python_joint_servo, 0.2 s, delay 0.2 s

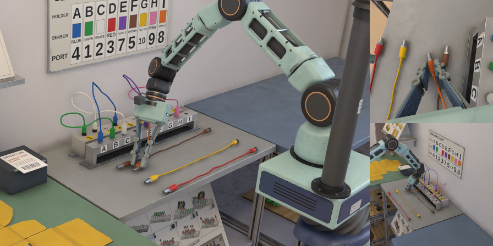R joints 3 56 5 86 29 54 45, 533 131 25, -20 46 -87, 91 42 1, 15. Torso joints 352. Base. Camera -614 1305 855, 59 -70 -39, -74 -67 9
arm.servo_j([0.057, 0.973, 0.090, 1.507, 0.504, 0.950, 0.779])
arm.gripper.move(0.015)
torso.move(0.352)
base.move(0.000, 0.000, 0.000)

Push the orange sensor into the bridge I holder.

arm.servo_j([0.012, 0.781, 0.061, 1.690, 0.424, 0.791, 0.700])
arm.gripper.move(0.000)
